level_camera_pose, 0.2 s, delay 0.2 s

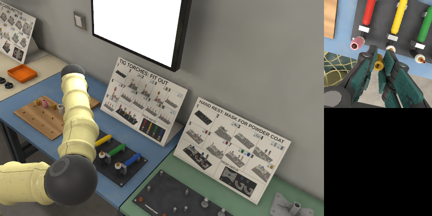R -266 832 852, -1 100 0, 82 1 -58, 14. Base. Camera 1026, 6 64 76, 100 -10 0
R434708463499600500582501442014 B500500500

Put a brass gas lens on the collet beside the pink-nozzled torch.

R441716458500600500582500442005
